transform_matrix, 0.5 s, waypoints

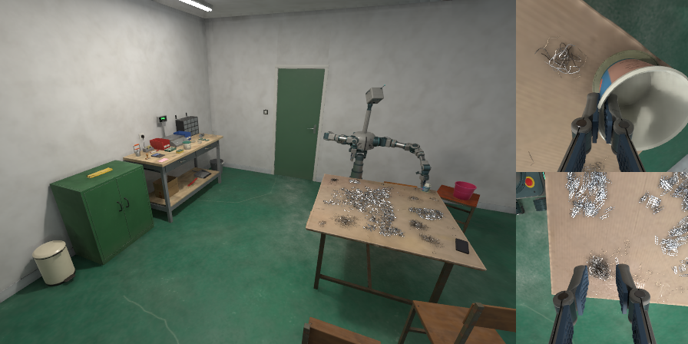R 433 -205 1043, 1 0 -100, 100 -7 1, 30. L 531 550 819, -4 13 -99, -30 94 14, 4. Base. Camera 3087 -899 1958, -91 -13 -39, -14 99 1
right matrix: 0.071 0.997 0.005 0.433 0.997 -0.071 -0.004 -0.205 -0.003 0.006 -1.000 1.043; gripper: 0.030
left matrix: -0.953 -0.301 -0.042 0.531 -0.304 0.944 0.130 0.550 0.001 0.137 -0.991 0.819; gripper: 0.004
base: 0.000 0.000 0.000

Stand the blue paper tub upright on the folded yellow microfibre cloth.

right matrix: 0.071 0.997 0.005 0.433 0.997 -0.071 -0.002 -0.205 -0.002 0.005 -1.000 1.043
left matrix: -0.986 -0.163 -0.019 0.529 -0.164 0.977 0.133 0.515 -0.003 0.134 -0.991 0.902; gripper: 0.000
